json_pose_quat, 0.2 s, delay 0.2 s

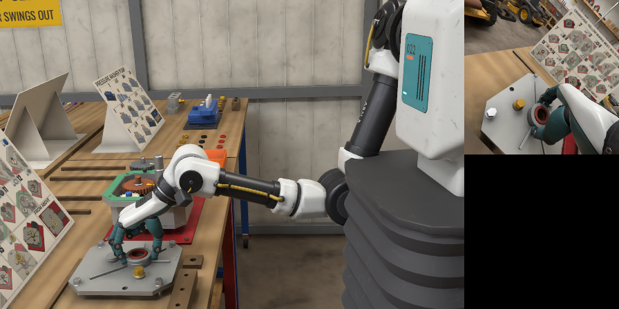R 544 -205 924, 9 -2 -100, 99 5 9, 45, tips 13 15 124, 23 75 125, 6 76 126, -10 43 55, -22 42 51. Base. Camera 414 702 1442, -8 -94 -32, -99 10 -4
{"arm": {"position": [0.544, -0.205, 0.924], "rotation": [0.042, 0.688, 0.724, 0.024], "gripper": 0.045, "thumb": [0.013, 0.015, 0.124], "index": [0.023, 0.075, 0.125], "middle": [0.006, 0.076, 0.126], "ring": [-0.010, 0.043, 0.055], "little": [-0.022, 0.042, 0.051]}, "base": [0.000, 0.000, 0.000]}

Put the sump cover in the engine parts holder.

{"arm": {"position": [0.543, -0.205, 0.912], "rotation": [0.046, 0.688, 0.724, 0.028], "gripper": 0.030, "thumb": [0.018, 0.058, 0.110], "index": [0.021, 0.053, 0.119], "middle": [0.005, 0.053, 0.117], "ring": [-0.010, 0.044, 0.055], "little": [-0.021, 0.042, 0.051]}}
